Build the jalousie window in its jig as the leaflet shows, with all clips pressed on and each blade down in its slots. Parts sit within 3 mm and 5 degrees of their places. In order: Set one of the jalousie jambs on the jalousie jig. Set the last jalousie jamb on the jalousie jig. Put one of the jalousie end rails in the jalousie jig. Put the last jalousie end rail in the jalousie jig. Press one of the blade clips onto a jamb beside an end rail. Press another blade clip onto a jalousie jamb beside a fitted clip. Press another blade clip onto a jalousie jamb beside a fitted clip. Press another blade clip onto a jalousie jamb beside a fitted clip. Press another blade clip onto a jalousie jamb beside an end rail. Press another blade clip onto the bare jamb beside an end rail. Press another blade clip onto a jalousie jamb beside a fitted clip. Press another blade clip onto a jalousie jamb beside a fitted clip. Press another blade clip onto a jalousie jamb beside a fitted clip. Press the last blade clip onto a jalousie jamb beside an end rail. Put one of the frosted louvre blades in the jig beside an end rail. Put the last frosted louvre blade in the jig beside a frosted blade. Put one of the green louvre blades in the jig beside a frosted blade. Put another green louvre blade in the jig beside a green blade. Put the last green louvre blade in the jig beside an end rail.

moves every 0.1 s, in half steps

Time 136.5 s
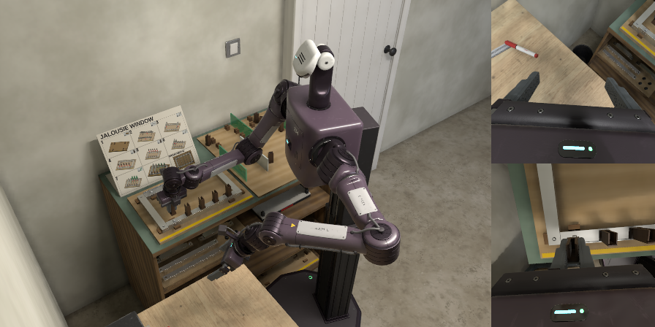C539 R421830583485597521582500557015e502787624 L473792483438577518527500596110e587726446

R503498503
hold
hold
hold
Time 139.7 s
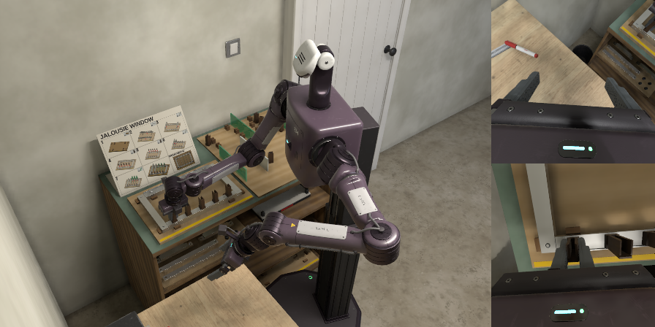C539 R421842584485597521582500557015e504788622 L473792483438577518527500596110e586726446

hold
hold
hold
hold
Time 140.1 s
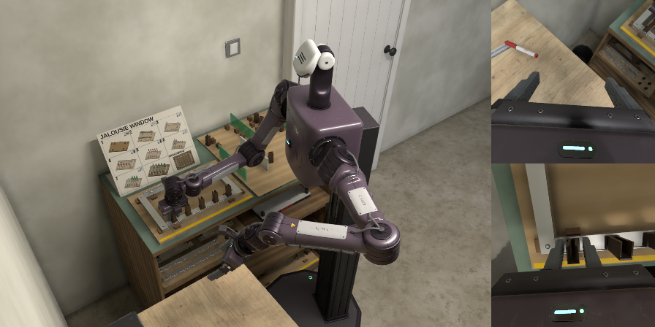C539 R421843585486597521582500557030e504788622 L473792483438577518527500596110e586726446

R504498502
hold
hold
hold
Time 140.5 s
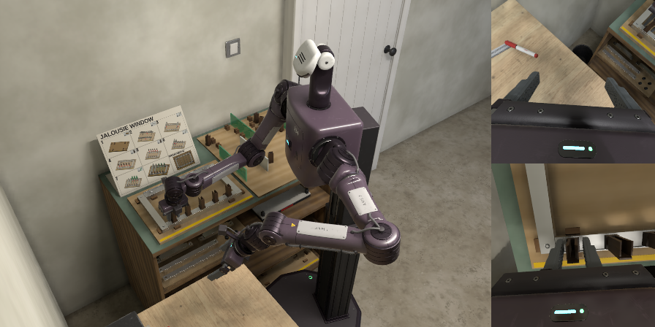C539 R421843584485597521582500557030e504788622 L473792483438577518527500596110e586726446

R501480503
R501456503
R502426505
R504410515500496500500
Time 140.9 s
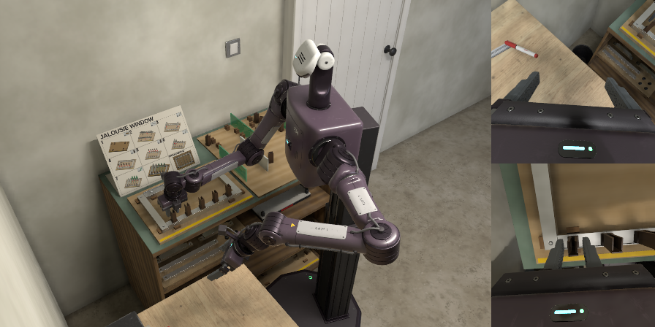C539 R421834585485597521582500557030e503787624 L473792483438577518527500596110e586726446

R508428552498480504500
R514460592499464508500
R520482614500456511500
R519492620501454512500
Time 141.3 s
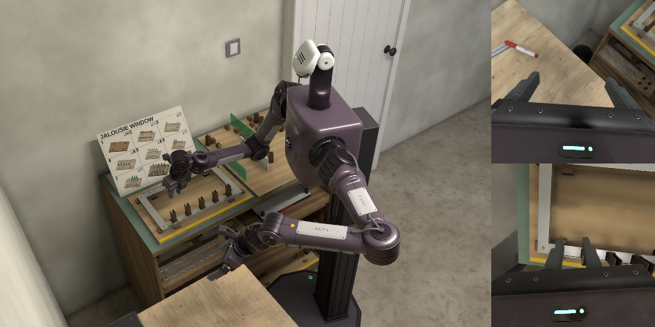C539 R423823601475596515566505575030e513792637 L473792483438577518527500596110e587726446

R518496617506454511500
R517494615509454510500
R517494615509454508500
R519496615509454504500
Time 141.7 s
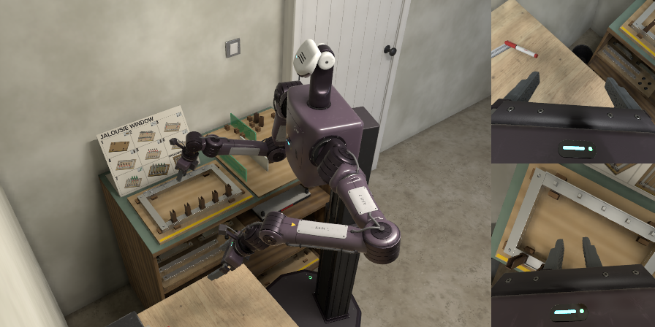C539 R427821627464593509535505593030e532797638 L473792483438576518527500596110e586726446

R520496618510454502500
R520496618511456500500
R522496619512456499500
R521496616512454497500
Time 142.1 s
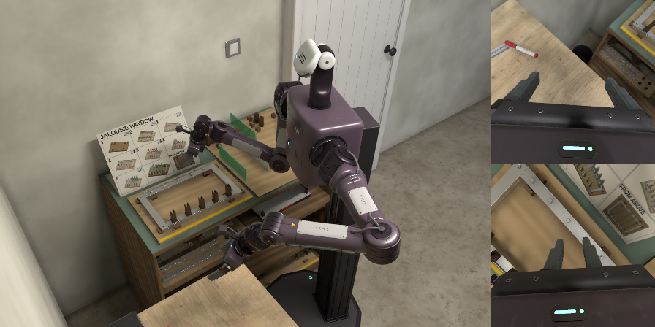C539 R432820653461592503501498600030e534798621 L473792483438577518527500596110e586726446

R522496614512454497500
R522496614510454498500
R523496617509454495500e404472519
R523494617508454492500e408470551
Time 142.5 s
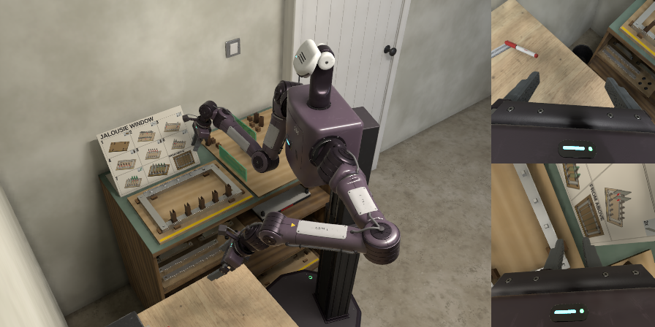C539 R438820678464593496465491593030e516793618 L473792483438577518527500596110e586725446

R523498617505454489500
R526508614501456487500
R528524611500456489500
R526538605500458489500
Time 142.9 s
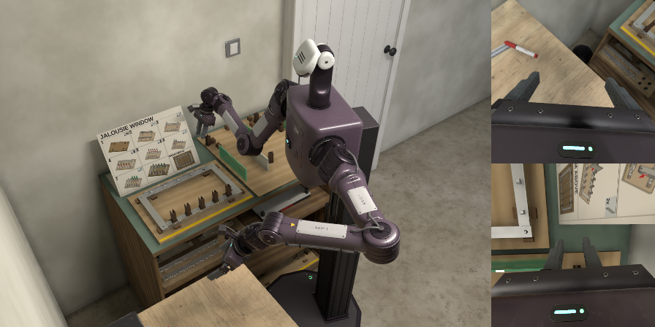C539 R443823703475596486435494575030e502786638 L473792483438577518527500596110e586726446

R523544597498462490500
R521542586497466492500
R518532563498474495500
R514520539499484497500
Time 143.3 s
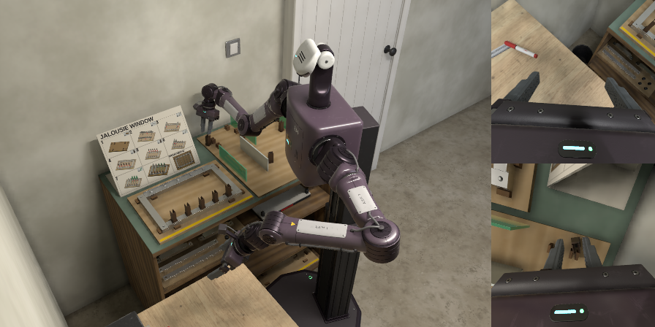C539 R447831721485597479418500557030e504779662 L473791483438577517527500596110e586725446

R505508518
R503500503
hold
hold
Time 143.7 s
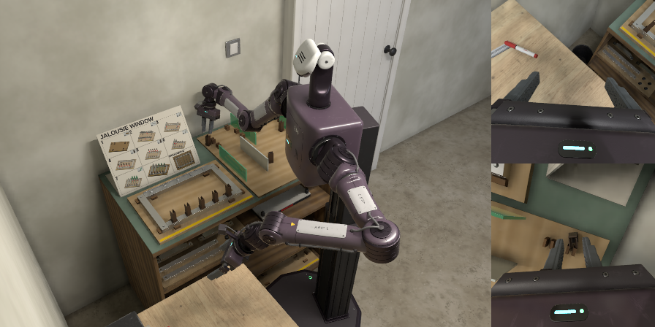C539 R448833724486597478415500553030e505777665 L473792483438577517527500596110e586725446

hold
hold
hold
R502498496
hold
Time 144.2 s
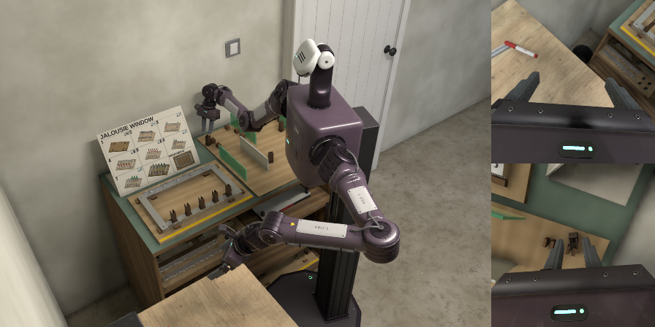C539 R448833724486597478416500554030e505777665 L473792483438577517527500596110e586725446

hold
hold
R502528496
R502556496499498502500
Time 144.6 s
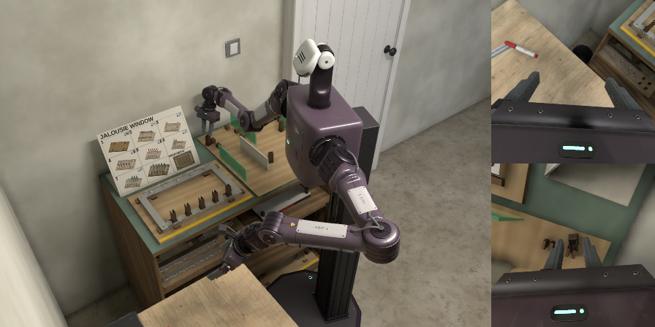C539 R448838724487597478415500553030e505778665 L473792483438577517527500596110e586725446

R503558497
R503544499
R501534498502500501500
R503524499
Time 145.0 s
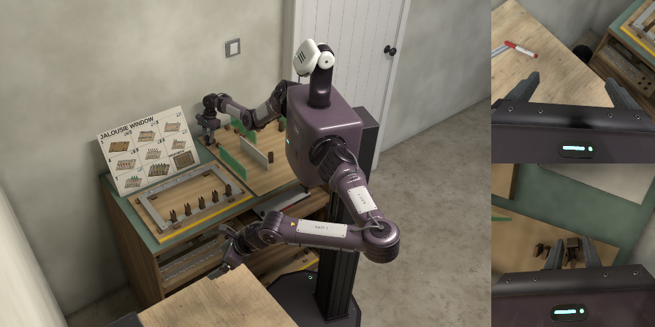C539 R447847724486597478415500553030e508777668 L473791483438577517527500596110e586725446

R503512499
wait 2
R503498499500500500470
R503498499
hold
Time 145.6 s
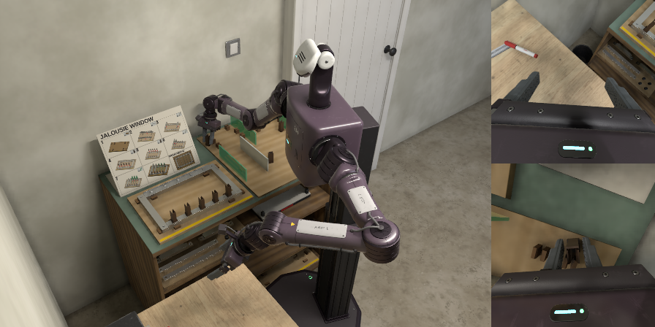C539 R448849724486597478415500553030e509777669 L473792483438577517527500596110e586725446

hold
hold
hold
R503496499
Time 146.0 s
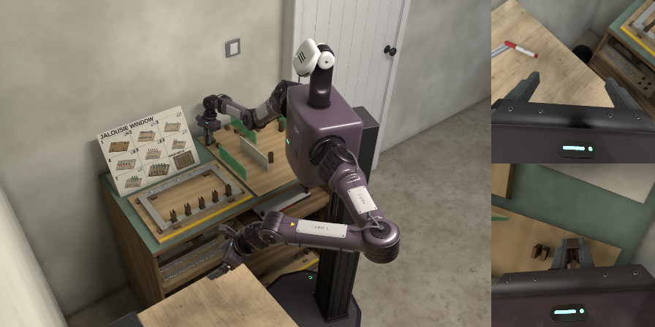C539 R448849724486597478415500553015e509777669 L473792483438577517527500596110e586725446

R503486499
R501472498
R501460498
R503454499
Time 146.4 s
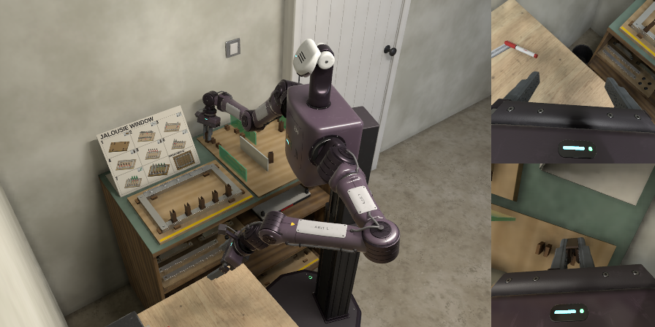C539 R447842724486597478415500553015e508778667 L473792483438577517527500596110e586725446

R503460497
R503472497
R503486499
hold
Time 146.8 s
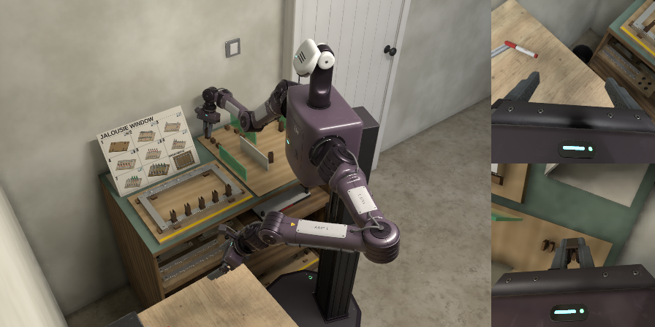C539 R448838723486597478415500553015e506778665 L473792483438577517527500596110e586725446

hold
R502494481500508500500
R500488456500516500500
R500484426500528500500
